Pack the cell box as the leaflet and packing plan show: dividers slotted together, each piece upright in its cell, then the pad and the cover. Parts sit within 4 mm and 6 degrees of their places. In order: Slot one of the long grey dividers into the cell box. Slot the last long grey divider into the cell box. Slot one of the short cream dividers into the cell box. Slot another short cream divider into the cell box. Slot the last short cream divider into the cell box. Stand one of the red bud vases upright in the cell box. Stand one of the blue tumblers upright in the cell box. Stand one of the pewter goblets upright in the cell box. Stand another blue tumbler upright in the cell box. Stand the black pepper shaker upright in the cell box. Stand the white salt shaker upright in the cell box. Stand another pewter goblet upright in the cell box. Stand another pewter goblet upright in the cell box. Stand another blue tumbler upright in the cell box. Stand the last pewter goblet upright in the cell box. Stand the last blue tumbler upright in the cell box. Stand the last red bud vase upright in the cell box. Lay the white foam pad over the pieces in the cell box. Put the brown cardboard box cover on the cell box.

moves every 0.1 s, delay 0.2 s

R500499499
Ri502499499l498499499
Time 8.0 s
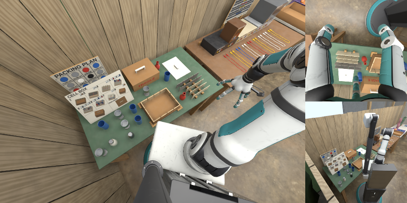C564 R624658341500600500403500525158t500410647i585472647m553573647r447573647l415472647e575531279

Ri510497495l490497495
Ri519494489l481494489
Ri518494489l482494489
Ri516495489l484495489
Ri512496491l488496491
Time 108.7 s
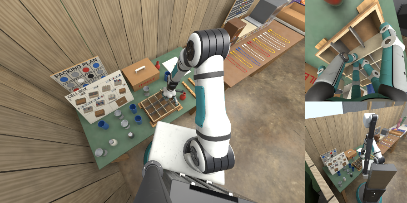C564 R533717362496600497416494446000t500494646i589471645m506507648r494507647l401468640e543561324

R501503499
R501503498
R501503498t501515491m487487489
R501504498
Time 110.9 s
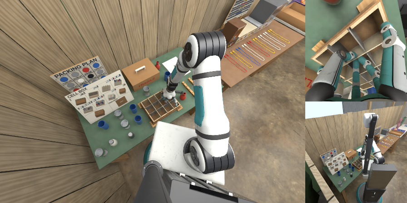C564 R533721362496600497416495446013t500486646i594469643m509512647r491512647l399468639e542564326

Ri510497492l495498496
Rl493498494
Ri505499496
Ri502499498
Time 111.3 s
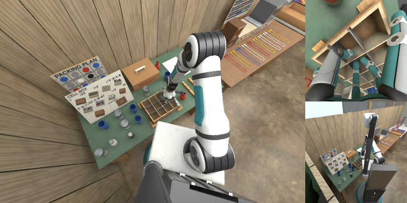C564 R533721362496600497416495446024t500480646i609464632m512516647r488516647l392465634e542564326

hold
hold
R501492499500501500500
R502483499501503499500
R505474500501505499500
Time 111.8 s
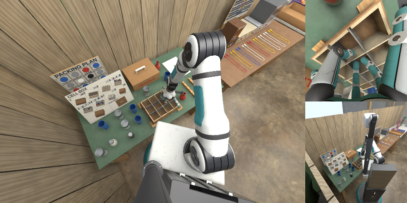C564 R533721362496600497416494447024t500480646i612463629m512516647r488516647l388464630e542564326

R508470502501506499500t500498500m501501499r499501500
R514476504501511499500t500495500m503504499r497504500
R520485507501515499500t500491500m505507500r495507500
R528493509500517499500
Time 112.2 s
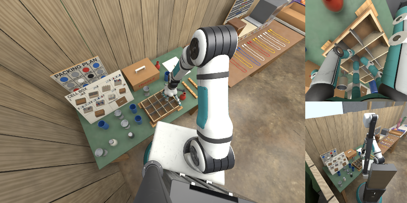C564 R535710363497600499411497454025t500479646i612463629m512517647r488516647l387464630e544557321

R534497510500518499500
R537497509500518499500
R538496508500518499500
R537497509501518499500
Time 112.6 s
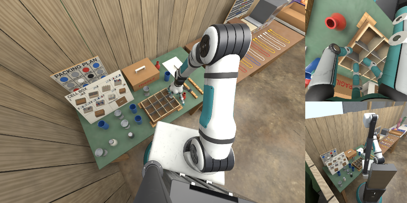C564 R548708367498600500402498478041t500471646i612463629m517523647r483523647l387464630e550555319

R536498510501518499500
R531498509500517499500
R525499507500515499500
R519505504500511499500
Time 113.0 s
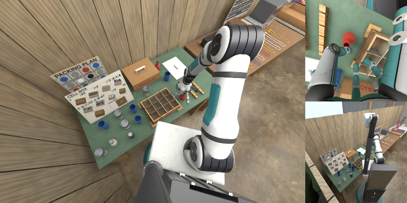C564 R565707372499600500400499508042t500471646i612463629m517523647r483523647l387464630e561556320

R514511501500507499500
R508511500500504499500
R503507499
R501503499
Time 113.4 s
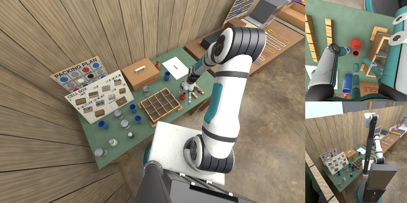C564 R571710373500600500402500520042t500471646i612463629m517523647r483523647l387464630e563558322

hold
hold
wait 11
R499507499
R498514499
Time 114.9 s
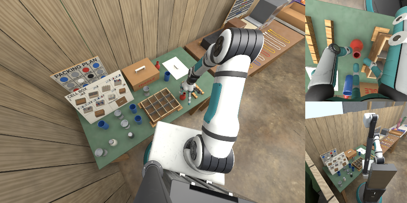C564 R571711373500600500402500521042t500471646i612463629m517523647r483523647l387464630e564560323

R499516499
R500512498
R500506498
R500501498
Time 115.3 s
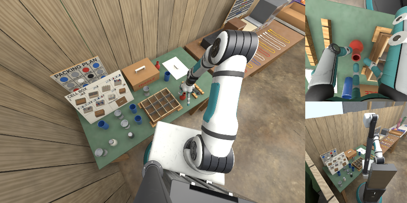C564 R570716374500600500402500521042t500471646i612463629m517523647r483523647l387464630e564563326

hold
Rt500501500m498498500r501499500
Rt500505500m496495500r503496500
hold
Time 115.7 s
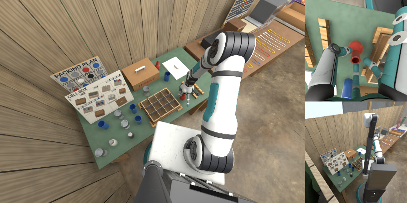C564 R570718373500600500402500521042t500471646i612463629m517523647r483523647l387464630e564565327

Rt500505500m496495499r503496500
Rt500505500m496495499r503496500
Rt500505500m497495500r503496500
Rt500505500m497496500r503496500
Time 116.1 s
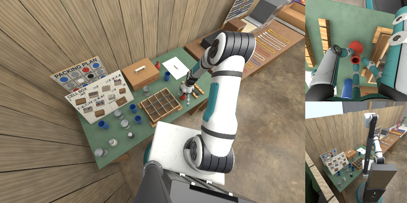C564 R570718373500600500402500521032t500476646i612463629m514519647r486519647l387464630e564565326

Rt500503500m497496500r503496500
Rt500499500m500499500r503496500
Rr503495499
Rt500505498m497497498r502498498
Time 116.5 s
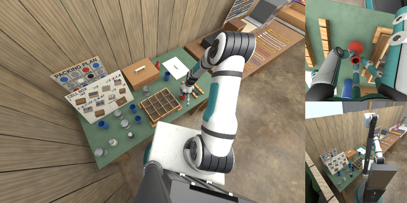C564 R570718373500600500402500521022t500480647i612463629m511515647r489515647l387464630e564565326

Rt500511495i496502504m494493496r503496496l502501502
Ri494502505r503496497l506502506
Rt500510495i494502505m494492495r505494496l507502506
Ri494502505m495492495r505493496l508502506
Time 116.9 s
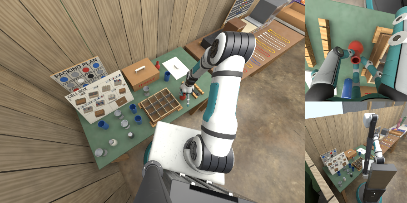C564 R570718373500600500402500521020t500480647i612463630m510514647r490514647l388464630e564565326

Ri494502505l506502505
Ri494502504l504501503
Ri494502504
R501498499i494502504r506494496
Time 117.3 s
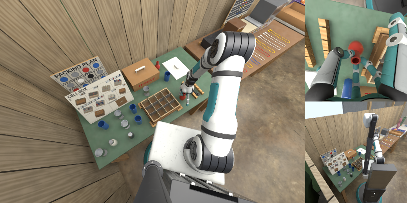C564 R570718373500600500402500521020t500481646i605466636m510514647r489514646l399467639e564565326

R501492499i493502504
R502484498
R502475498i494502503
R501468499t500510495i494502503r506493496
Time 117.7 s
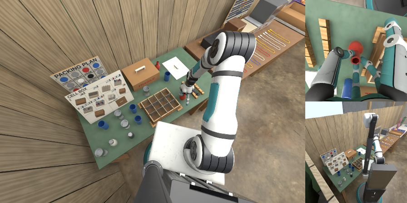C564 R570717373500600500402500521020t500481646i597468641m510514647r490514646l400467640e564564326

R497460499t500511495m494491495r506492495
R492457498500501500500t500513494m493490494r507491495
R483467498500506500500t500513493r507491494
R474482497500512501500
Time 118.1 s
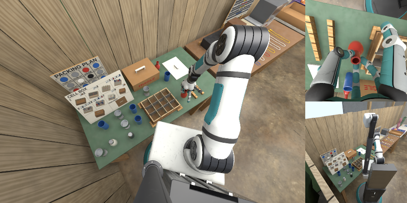C564 R570704373500600500402500521019t500481646i590471644m510514647r490514646l400467640e563555319

R465493497500516501500
R458498496500517500500
R455500495500517500500
R456499496500517501500
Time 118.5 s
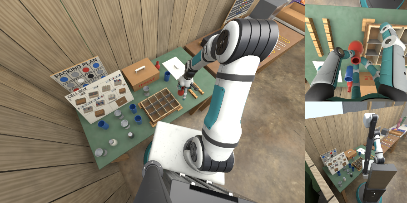C564 R559695373500600501407500536019t500482646i589471645m510514647r490514647l400467640e557548314

R456498497500517501500
R455498497500517501500
R456498498500517501500
R459499499500516501500
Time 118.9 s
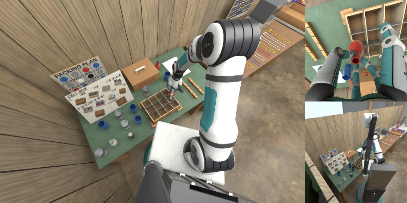C564 R540695371501600501419500558019t500482646i589471645m510514647r490514647l400467640e547548313

R467500499500514500500
R476501499500511500500
R486504498500506501500
R494507498
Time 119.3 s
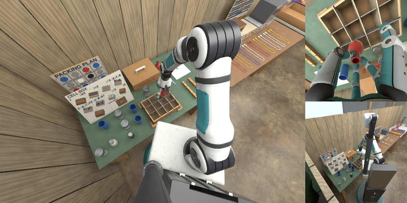C564 R522695371501600500435500576019t500482646i589471645m510514647r490514647l400467640e538550313

R498505498
R500501499
Rm492489493r508491493
hold
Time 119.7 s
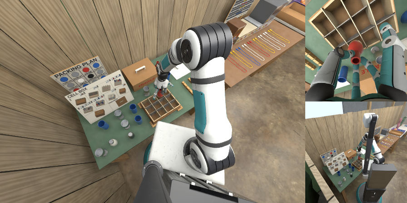C564 R518698371500600500439500579019t500482646i589471645m510514647r490514647l400467640e535552314

hold
hold
hold
hold
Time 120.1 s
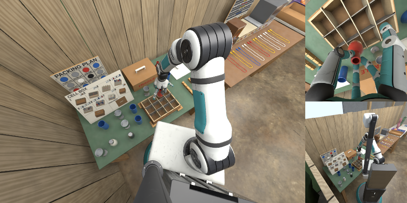C564 R518698371500600500439500579019t500482646i589471645m510514647r490514646l400467640e536552314

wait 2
R500499500
R498500501
R498501501
R498502500
R499502499
R499503499
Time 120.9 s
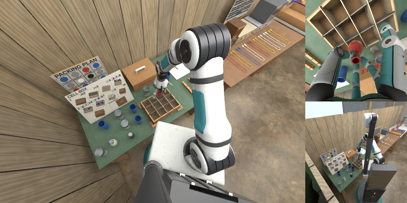C564 R517698372500600500439500579019t500482646i589471645m510514647r490514646l400467640e535553315

R500503499
R501503499
R501503499
R501504499r508492494
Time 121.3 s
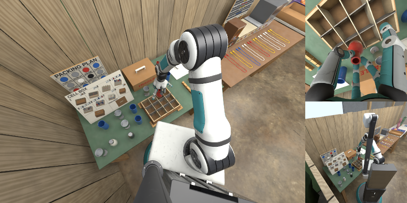C564 R517700372500600500439500579019t500482646i589471645m510514647r490514646l400467640e534554316

R500504499
R500504499
R500504499
R501504499
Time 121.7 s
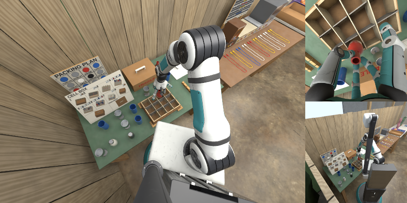C564 R517703372500600500439500579019t500482646i589471645m510514647r490514646l400467640e534555317

R501504499
R501505498
R501504498
R501503499
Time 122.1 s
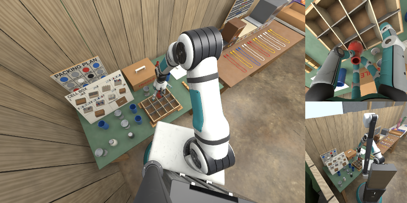C564 R517705372500600500439500579019t500482646i589471645m510514647r490514646l400467640e534557318

R501503499
R501505499
R501505500
R501504500
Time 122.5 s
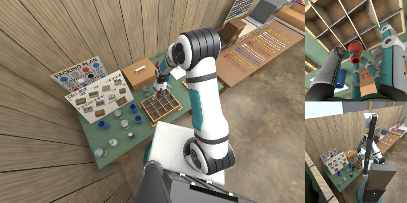C564 R517707372500600500439500579019t500482646i589471645m510514647r490514646l400467640e533558319

R501503499
R501503499
R501503499
R501503499
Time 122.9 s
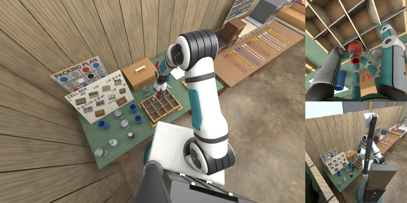C564 R517710372500600500439500579019t500482646i589471645m510514647r490514646l400467640e533560321

R500504498
R500504498
R500504498
R501504499m491490493r507492495
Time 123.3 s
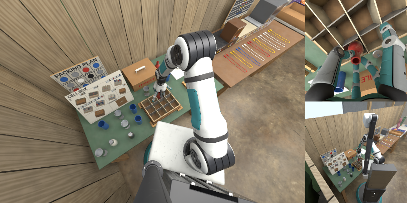C564 R517712372500600500439500579019t500482646i589471645m510514647r490514646l400467640e533561322

R501504499
R501504499
R501503498
R500502498
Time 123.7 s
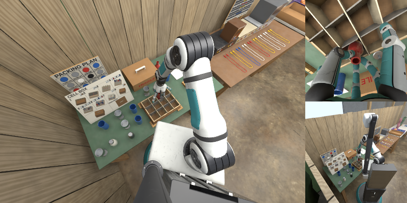C564 R517714372500600500439500579019t500482646i589471645m510514647r490514646l400467640e532563323

hold
R500500499
R501500499
hold
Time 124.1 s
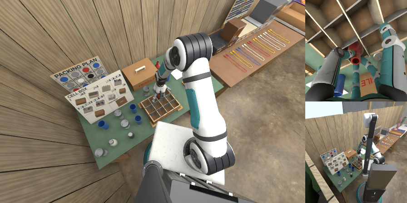C564 R517716372500600500439500579019t500482646i589471645m510514647r490514647l400467640e532564323

R501499499
R500499498
hold
hold
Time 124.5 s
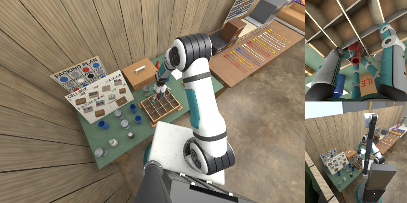C564 R517716372500600500439500579019t500482646i589471645m510514647r490514647l400467640e532565324

Rt501512494m492489493r508491494
hold
hold
hold
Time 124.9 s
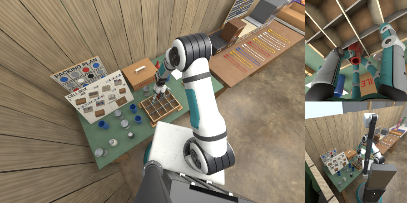C564 R516716372500600500439500579019t500482646i589471645m510514647r490514647l400467640e532565324

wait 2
R501499500
R502500500
hold
R502500499
hold
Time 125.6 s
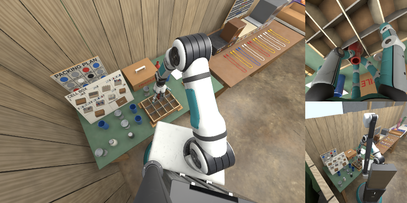C564 R517717372500600500439500579019t500482646i589471645m510514647r490514646l400467640e532565324

hold
R501499499
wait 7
Rt500508496m494492495r506494496
Rt500502499m498498499r502498499
Rt500499500m500501500r500501500
Rm500501500
R501500499t500499500m500501500r499501500
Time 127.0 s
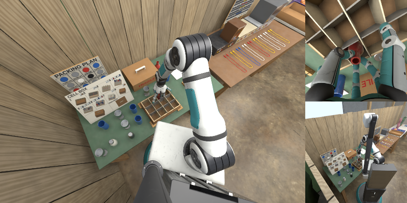C564 R517717372500600500439500579021t500481647i589471645m510515647r490514647l400467640e532565324

Rm501501500
Rt500497500m502503500r498503500
Rt500493499i509497495m505507499r496506499l495499496
Rt500493500i515495491r496506500l494498496
Rt500496500i516495490m503504500
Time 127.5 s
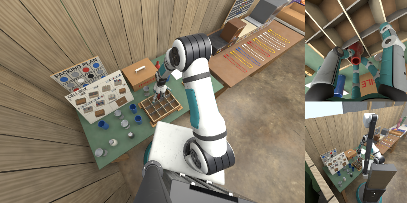C564 R517717372500600500439500579025t500479647i589471645m511516647r488516647l400467640e532565324

Ri515495490l491497492
Rl492497493
Ri507498494l493498494
hold
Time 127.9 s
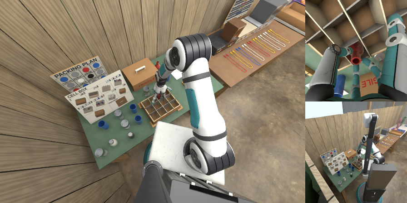C564 R517717372500600500439500579038t500473647i605466635m516522647r485521647l395466636e532565324

hold
R501491499l499500499
R501483499t500499500m501501500r499501500
R502474501t500495500m503504500r497504500
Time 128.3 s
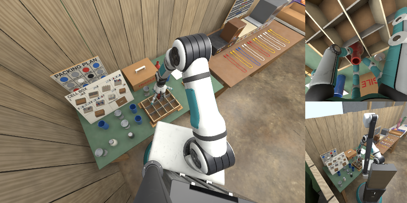C564 R517717372500600500439500579038t500473647i612464630m516522647r485522647l388464630e532565324

R504471505t500492500m505506500r495507500
R508476521500502500500t500490500m506508500r493509500
R512485537500504500500t500489500m507509500r493510500
R516494546500504500500t500491500m506508500r494508500
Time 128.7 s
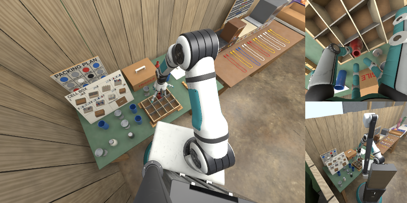C564 R518708373500600500439500579046t500469647i612464629m518525647r482525647l387464629e534559320

R518498548500504500500t500494500
R519498547500505500500
R519497546500505500500
R519498546501504500500
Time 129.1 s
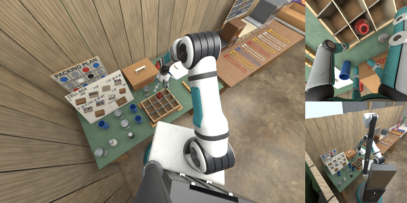C564 R524704392500600500443500582069t500457647i612464629m525534647r475534647l387464629e538565325

R519500547501504500500
R518501547501505500500
R517503543501505500500
R512510531
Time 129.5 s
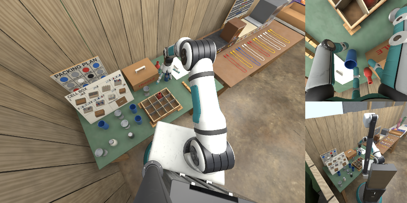C564 R532704412500600500449500586071t500456647i612464629m526535647r474535647l387464629e543577333

R508518518
R504518507
R502513500
R501506498
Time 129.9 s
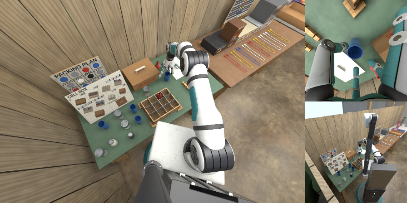C564 R537709426500600500453500588071t500456647i612464629m526535647r474535647l387464629e546594339

hold
R501499499
hold
hold
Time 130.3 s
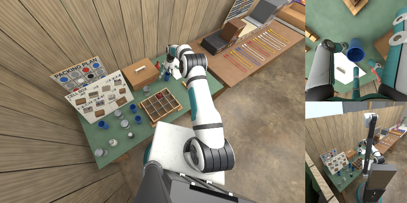C564 R538713427500600500453500588071t500456647i612464629m526535647r474535647l387464629e546597339

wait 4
R501504498
R501510498
R501512498
R501509498
R501505497
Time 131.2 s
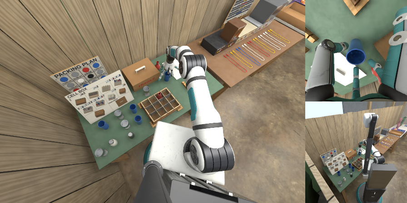C564 R538716427500600500453500588071t500456647i612464629m526535647r474535647l387464629e546598340

hold
hold
Rt500502500m499498500r501498500
Rt500505500m497495500r503496500
Rt500505500r503496500
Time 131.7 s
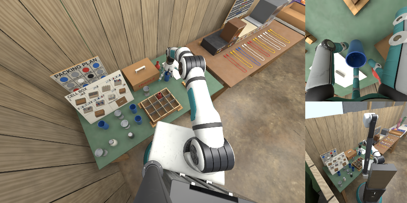C564 R538718427500600500453500588071t500456647i612464629m526535647r474535647l387464629e546600340

Rt500505500m496495500r503496500
Rt500505500m496495500r503496500
Rt500505500m496495500r503496500
Rt500505500m496495500r503496500
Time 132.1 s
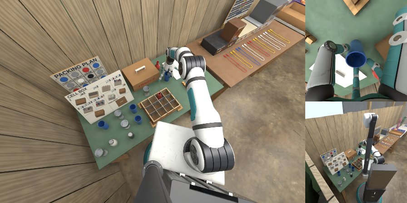C564 R538718427500600500453500588060t500462647i612464629m522530647r478531647l387464629e546600340

Rt500505500m496495500r503496500
Rt500501500m499499500r503496500
Rt500504498m497496498r502497499
Rt500509496i496501504m494493496r504494497l504501504
Rt500514494i494502505m492489494r507491495l506502505
Rt500515494i494502505m492489494r507491495
